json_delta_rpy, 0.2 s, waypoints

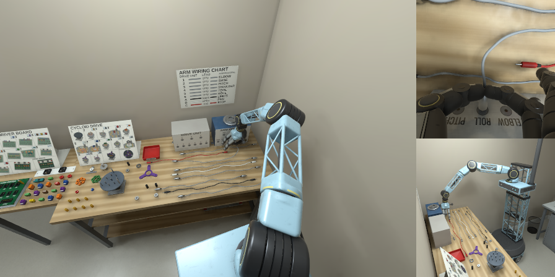R 847 -327 52, 12 2 -99, 12 99 3, 0, tips 0 -13 159, 30 95 176, 0 7 162, -30 95 176. Base. Camera 17 177 1075, 67 -22 -71, -31 -95 0

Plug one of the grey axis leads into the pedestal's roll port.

{"arm": {"position": {"x": 9.4, "y": 0.0, "z": 7.0}, "rotation": {"roll": -0.1, "pitch": -1.3, "yaw": 0.2}, "thumb": {"thumb_x": 0.0, "thumb_y": 19.2, "thumb_z": -13.9}, "index": {"index_x": 0.0, "index_y": -0.1, "index_z": 0.1}, "middle": {"middle_x": 0.0, "middle_y": -30.0, "middle_z": -23.0}, "ring": {"ring_x": 0.0, "ring_y": -0.1, "ring_z": 0.1}}, "base": {"forward": 0.1, "left": 0.0, "turn_left": 0.0}}
